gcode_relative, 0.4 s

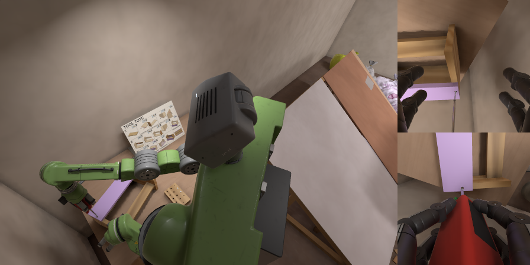R 572 170 317, -1 3 -100, -100 1 2, 18, tips 21 -16 145, 18 19 146, -18 16 145, -18 -16 145. L 408 200 240, 45 0 -89, 6 100 3, 103, tips 19 59 147, 18 -60 147, -18 -60 147, -18 59 147. Base. Camera 3 279 1158, 25 -63 -74, -92 -40 3

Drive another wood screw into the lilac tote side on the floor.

T1 G91 G1 X-5.8 Y0.4 Z0.6 A0.0 B0.0 C0.0 S3.4
